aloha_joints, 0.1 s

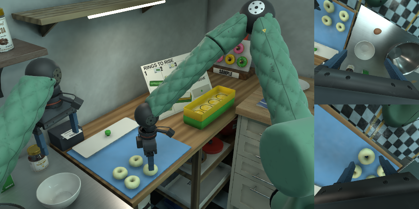R joints -28 143 22 128 120 -51 13, 599 -270 66, 0 0 -100, -62 79 0, 71. L joints 98 22 -67 94 99 -115 75, 739 -7 296, 0 0 -100, 0 100 0, 110. Torso joints 517. Base. Camera 159 413 759, 44 -76 -48, -88 -48 -4
[1.707, 0.391, -1.165, 1.635, 1.733, -2.014, 1.306, 1.00, -0.497, 2.489, 0.380, 2.233, 2.095, -0.894, 0.229, 0.64, 0.517, 0.000, 0.000, 0.000]

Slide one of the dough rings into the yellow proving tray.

[1.708, 0.390, -1.165, 1.634, 1.734, -2.015, 1.306, 1.00, -0.551, 2.447, 0.416, 2.238, 2.022, -0.913, 0.281, 0.64, 0.517, 0.000, 0.000, 0.000]
